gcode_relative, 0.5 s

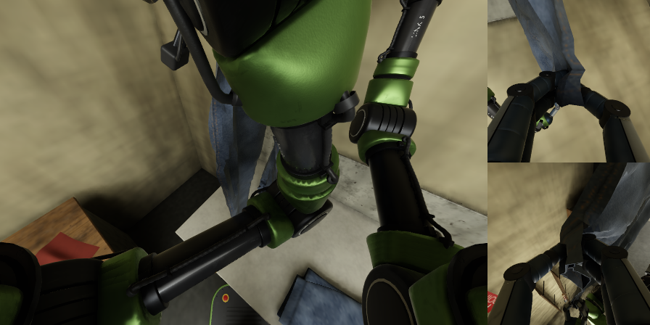R 685 -182 946, 9 76 -64, -42 -55 -72, 0, tips 0 -7 145, 12 5 148, -12 5 147. L 435 13 948, 86 -16 -49, 41 78 47, 0, tips 0 5 145, 12 -7 147, -12 -7 148. Base. Head 0 49. Camera 115 -3 1002, 66 0 -75, 0 -100 0

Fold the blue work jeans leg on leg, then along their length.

T1 G91 G1 X-24.7 Y-30.3 Z-36.6 A-2.8 B3.4 C1.1 S0.0
T2 G91 G1 X-25.0 Y-29.5 Z-36.5 A-0.1 B3.1 C-1.2 S0.0
